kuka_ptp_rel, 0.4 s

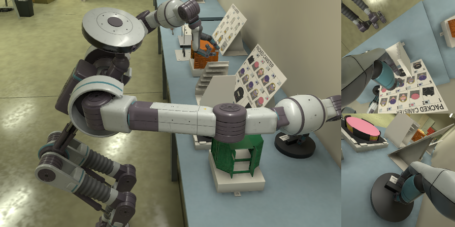R joints 129 23 -102 40 138 -88 -94, 921 -166 44, -1 0 -100, -32 95 0, 19, tips 21 37 154, 29 77 155, 6 77 155. L joints 137 70 -71 129 95 -92 -114, 628 294 278, 88 -2 -47, 46 18 87, 3, tips 21 -41 153, 24 -75 155, 9 -54 93. Torso joints 310. Base. Camera 275 -1255 933, 7 83 -55, 100 -8 0

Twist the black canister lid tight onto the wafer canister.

R: PTP_REL {A1 0.11, A2 0.08, A3 -0.04, A4 0.25, A5 -0.14, A6 0.10, A7 0.05}
R: GRIP(0.4)
R: SET_thumb({thumb_x -0.2, thumb_y 7.4, thumb_z -0.3})
R: SET_index({index_x 0.0, index_y 2.3, index_z -0.6})
R: SET_middle({middle_x 0.0, middle_y 3.1, middle_z -0.5})
L: PTP_REL {A1 0.01, A2 0.05, A3 0.02, A4 0.02, A5 0.03, A6 0.00, A7 -0.02}
